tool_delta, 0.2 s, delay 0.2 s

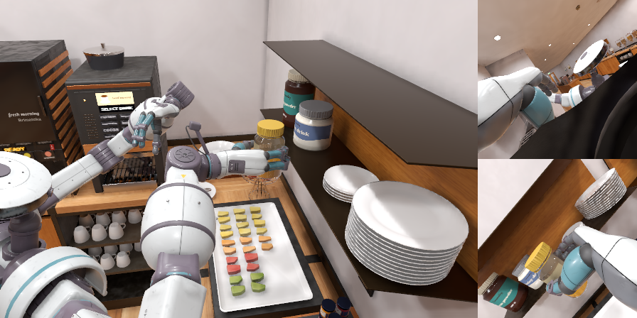R 80 426 775, 49 18 86, 87 0 -49, 74, tips 21 10 153, 29 105 155, 5 106 155. L -298 503 933, -17 77 -62, 21 64 74, 100, tips 22 2 154, 30 -118 155, 6 -118 155. Camera 1110, 0 51 86, 100 -1 0

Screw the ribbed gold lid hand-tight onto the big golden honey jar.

R527564537481500503485t505535495i500478498m500489499 L499500500500500500501t500500500i500499500m500500500
